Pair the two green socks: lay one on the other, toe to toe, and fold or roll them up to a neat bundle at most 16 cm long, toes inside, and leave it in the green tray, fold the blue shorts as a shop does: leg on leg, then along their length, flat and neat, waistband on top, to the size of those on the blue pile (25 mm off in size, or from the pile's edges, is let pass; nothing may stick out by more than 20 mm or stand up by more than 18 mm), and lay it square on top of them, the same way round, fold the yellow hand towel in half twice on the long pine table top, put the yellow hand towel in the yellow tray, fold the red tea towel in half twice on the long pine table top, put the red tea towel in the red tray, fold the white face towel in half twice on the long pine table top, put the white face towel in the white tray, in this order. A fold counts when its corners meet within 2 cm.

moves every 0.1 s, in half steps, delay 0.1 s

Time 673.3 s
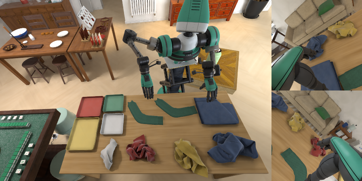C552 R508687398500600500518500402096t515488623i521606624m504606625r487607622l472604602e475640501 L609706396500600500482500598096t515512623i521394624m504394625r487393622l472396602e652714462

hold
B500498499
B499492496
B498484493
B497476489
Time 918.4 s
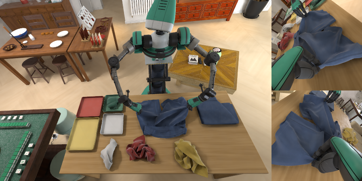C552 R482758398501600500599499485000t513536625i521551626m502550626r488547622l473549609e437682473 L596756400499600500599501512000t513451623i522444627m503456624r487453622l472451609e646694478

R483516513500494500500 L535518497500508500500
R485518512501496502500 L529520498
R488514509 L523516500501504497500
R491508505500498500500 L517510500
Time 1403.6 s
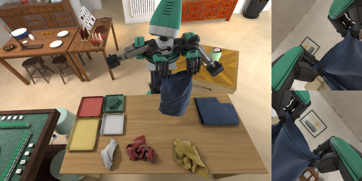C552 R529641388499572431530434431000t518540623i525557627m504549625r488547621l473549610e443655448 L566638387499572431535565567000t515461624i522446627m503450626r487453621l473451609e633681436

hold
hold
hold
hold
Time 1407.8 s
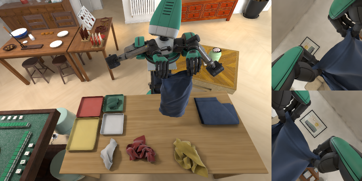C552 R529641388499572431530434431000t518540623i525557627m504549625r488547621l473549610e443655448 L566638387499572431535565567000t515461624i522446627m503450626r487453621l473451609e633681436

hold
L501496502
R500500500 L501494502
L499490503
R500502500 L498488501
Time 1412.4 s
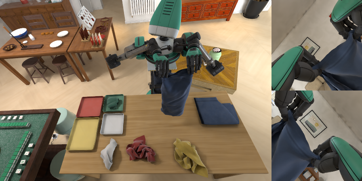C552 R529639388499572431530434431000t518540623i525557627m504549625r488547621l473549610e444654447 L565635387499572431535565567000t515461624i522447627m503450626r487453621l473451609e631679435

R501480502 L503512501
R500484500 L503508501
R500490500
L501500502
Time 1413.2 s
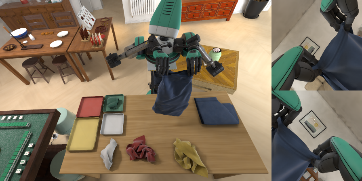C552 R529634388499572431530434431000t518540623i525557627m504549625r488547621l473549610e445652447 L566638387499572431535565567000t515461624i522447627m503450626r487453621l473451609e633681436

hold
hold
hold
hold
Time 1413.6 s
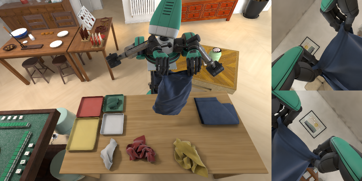C552 R529634388499572431530434431000t518540623i525557627m504549625r488547621l473549610e445652447 L566638387499572431535565567000t515461624i522447627m503450626r487453621l473451609e633681436

hold
hold
hold
hold
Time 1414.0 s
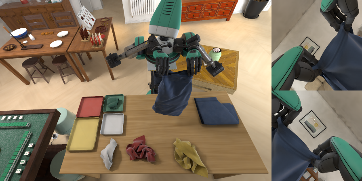C552 R529634388499572431530434431000t518540623i525557627m504549625r488547621l473549610e445652447 L566638387499572431535565567000t515461624i522447627m503450626r487453621l473451609e633681436

hold
hold
hold
hold
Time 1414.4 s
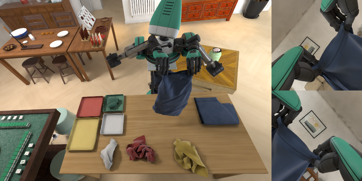C552 R529634388499572431530434431000t518540623i525557627m504549625r488547621l473549610e445652447 L566638387499572431535565567000t515461624i522447627m503450626r487453621l473451609e633681436

hold
hold
hold
hold
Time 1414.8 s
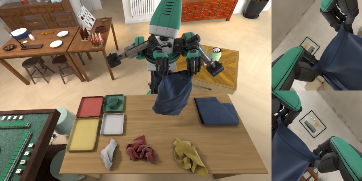C552 R529634388499572431530434431000t518540623i525557627m504549625r488547621l473549610e445652447 L566638387499572431535565567000t515461624i522447627m503450626r487453621l473451609e633681436

hold
hold
hold
B500501501
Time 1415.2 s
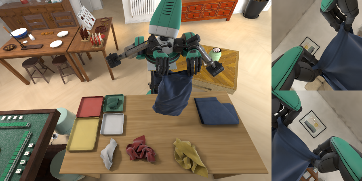C552 R529634388499572431530434431000t518540623i525557627m504549625r488547621l473549610e445652447 L566638387499572431535565567000t515461624i522447627m503450626r487453621l473451609e633681436

B499508504
B498518510
R510496503 B497529516
B496538522
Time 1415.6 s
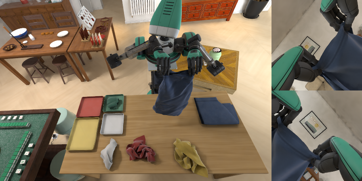C552 R532634388501572431530434431000t518540623i525557627m504549625r488547621l473549610e449652446 L569638388501572431535565568000t515461624i522447627m503450626r487453621l473451609e637681437

B494546526
B493550528
B493550528
B494548528
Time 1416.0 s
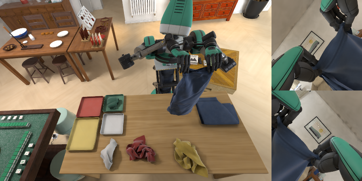C552 R562634389505572431536434434000t518540623i525557627m504549625r488547621l473549610e473652441 L599638392505572431529565570000t515461624i522447627m503450626r487453621l473451609e661681446

B495545526
B496538521
B496529516
B498518510
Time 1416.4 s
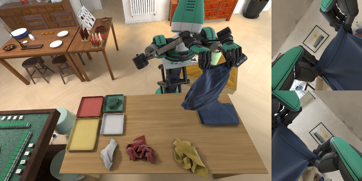C552 R590634394510572432541434437000t518540623i525557627m504549625r488547621l473549610e497652438 L627638399510572431524565572000t515461624i522447627m503450626r487453621l473451609e684681457

hold
hold
hold
hold
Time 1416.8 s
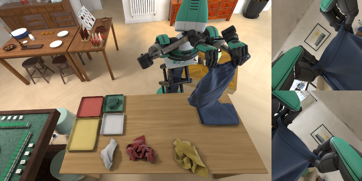C552 R596634395511572432542434437000t518540623i525557627m504549625r488547621l473549610e503652438 L633638401511572432523565572000t515461624i522447627m503450626r487453621l473451609e690681460

hold
hold
hold
hold
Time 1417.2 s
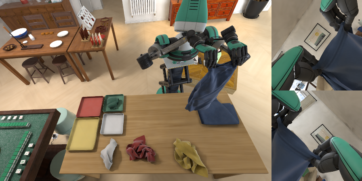C552 R596634395511572432542434437000t518540623i525557627m504549625r488547621l473549610e503652438 L633638401511572432523565572000t515461624i522447627m503450626r487453621l473451609e690681460

hold
hold
R503498503 L505500502
R508498505500502500500 L508500504500502500500
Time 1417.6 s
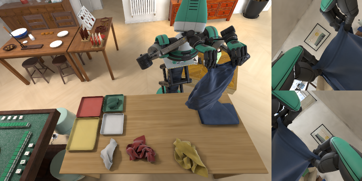C552 R596634395511572432542434437000t518540623i525557627m504549625r488547621l473549610e503652438 L632638401512572432523565572000t515461624i522447627m503450626r487453621l473451609e689681460

R514500508498504501500 L512500504498504501500
R517500511498504501500 L517500504498504501500
R522498513498506501500 L523500504500506500500
R527498515497508499500 L527500505498508501500
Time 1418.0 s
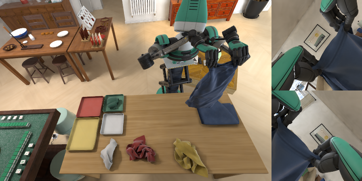C552 R598634396510572431540434437000t518540623i525557627m504549625r488547621l473549610e505651437 L635638401510572431524566571000t515461624i522447627m503450626r487453621l473451609e691683462

R530498517497508499500 L529502504497508499500
R530500517498508501500 L530502506497508499500
R527500515498508501500 L528500507498508501500
R527500515498508501500 L528502507498508501500
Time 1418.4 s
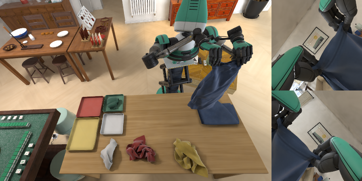C552 R604634399506571430537433436000t518540623i525557627m504549625r488547621l473549610e513648434 L640639402506571430529566569000t515461624i522447627m503450626r487453621l473451609e696686467

R527500515498508501500 L527502505498508501500
R528500517497508499500 L529500504498508501500
R528500517497508499500 L529500504498508501500
R530498517498508501500e539478501 L529502504497508499500
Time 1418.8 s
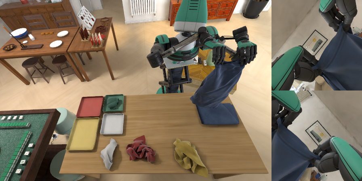C552 R610635402502570428533432434000t518540623i525557627m504549625r488547621l473549610e522645433 L646639403501570428532568566000t515461624i522447627m503450626r487453621l473451609e700690472

R529500515498508501500 L530502506497508499500
R529500515498508501500 L530502506498508501500
R529498515497508499500t501526488 L527500505498508501500
R527498515497506499500 L527502505499508498500
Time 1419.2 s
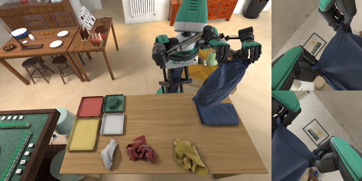C552 R616635405497569428529431433000t518540623i526557627m504549625r488547621l473549610e531641433 L652640404497569427536569563000t515461624i522446627m503450626r487453621l473451609e703694478

R527500515498506501500 L528502507499508498500
R527500515498508501500e537472512 L528502507498508501500
R529500515497508499500e533460520 L527502505498508501500
R528498517497508499500e530460523 L527502505498506501500
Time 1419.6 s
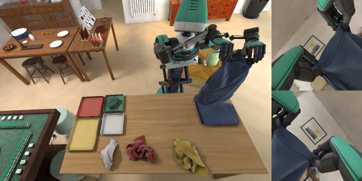C552 R622635408493568427525430433000t518540623i526557627m504549625r488547621l473549610e539638434 L658641405493568427540569560000t515461624i522446627m503450626r487453621l473451609e705696483

R523500515500506500500e529470519 L524502506498506501500
R519498512500506500500e523476517 L520500503498506501500
R514498508e516480515 L513498501
R506500504500502500500e508486510 L507502502500502500500e505500507
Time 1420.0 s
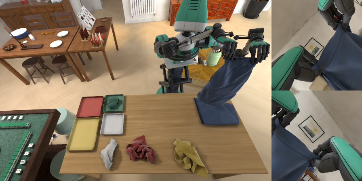C552 R627635411489567427521429432000t518540623i526557627m504549625r488547621l473549610e545630438 L663641405489567426543570557000t515461624i522446627m503450626r487453621l473451609e705698486

R501498502e502490506
hold
hold
hold
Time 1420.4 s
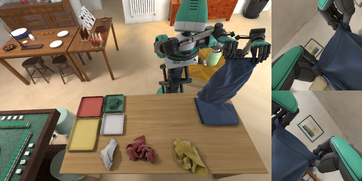C552 R628635411489567427521429432000t518540623i526557627m504549625r488547621l473549610e546628440 L664641406488567426543570557000t515461624i522446627m503450626r487453621l473451609e706699487

R500498500
hold
hold
hold
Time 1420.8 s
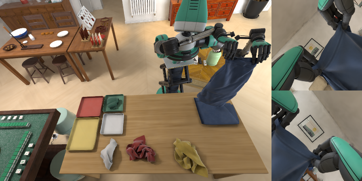C552 R628635411489567427521429432000t518540623i526557627m504549625r488547621l473549610e546628440 L664641405488567426543570557000t515461624i522446627m503450626r487453621l473451609e706699487

hold
hold
hold
hold
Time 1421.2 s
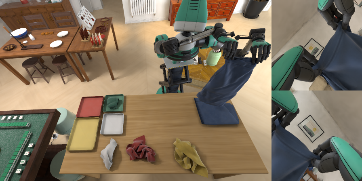C552 R628635411489567427521429432000t518540623i526557627m504549625r488547621l473549610e546628440 L664641406488567426543570557000t515461624i522446627m503450626r487453621l473451609e706699487

hold
hold
hold
hold
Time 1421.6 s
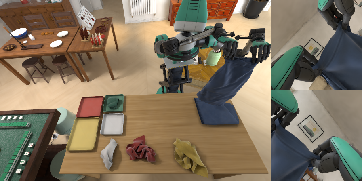C552 R628635411489567427521429432000t518540623i526557627m504549625r488547621l473549610e546628440 L664641406488567426543570557000t515461624i522446627m503450626r487453621l473451609e706699487

hold
hold
hold
hold
